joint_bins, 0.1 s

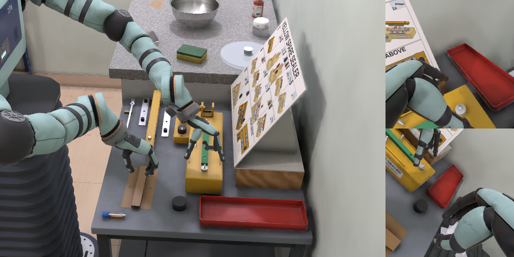R joints 71 69 -89 127 55 -77 115, 434 -207 953, 0 0 -100, 100 -2 0, 26, tips 12 20 104, 18 58 105, 3 58 105. L joints 69 14 -73 57 53 -41 93, 596 -90 905, -1 -50 -87, -100 2 0, 59, tips 12 10 103, 13 -87 105, 6 -36 62. Torso joints 322. Base. Camera 567 -1117 1769, -1 80 -60, 100 4 4

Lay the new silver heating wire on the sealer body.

128 128 128 128 128 128 128 82 128 128 128 128 128 128 128 128 128 125 133 128 138 125 122 133 153 128 125 127 128 132 124 128 128 128 128 128 128 128
